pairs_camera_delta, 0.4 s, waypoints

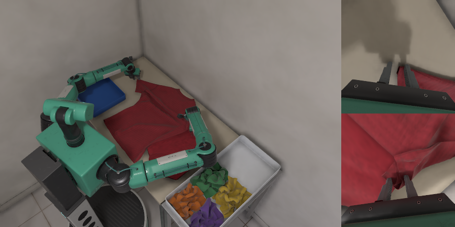R 160 113 1794, 15 56 81, 17 -83 54, 30. L -259 -268 2134, 20 36 91, 97 8 -24, 30. Base. Camera 1543, 0 -61 -79

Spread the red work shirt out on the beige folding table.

R: position x=-1 y=-3 z=-10 rotation rx=+0.0 ry=+0.1 rz=-0.1 | L: position x=-1 y=-10 z=-15 rotation rx=+0.1 ry=+0.0 rz=+0.1
